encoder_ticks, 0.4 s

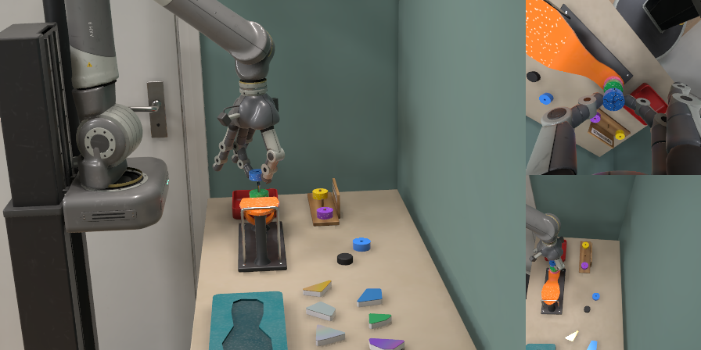R joints 11 -9 9 136 -15 62 -151, 378 -7 148, 0 0 -100, -66 75 0, 32, tips 0 -28 176, 30 104 173, 0 27 178, -30 109 170. Torso joints 656. Camera 374 -1842 755, 1 95 -32, 100 -2 -4
2177,1945,2154,3595,1880,2750,328,32,0,-28,176,30,104,173,0,27,178,-30,109,170,656

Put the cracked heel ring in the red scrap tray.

2176,1938,2152,3585,1874,2771,321,17,0,-22,174,30,109,169,0,15,175,-30,109,170,656
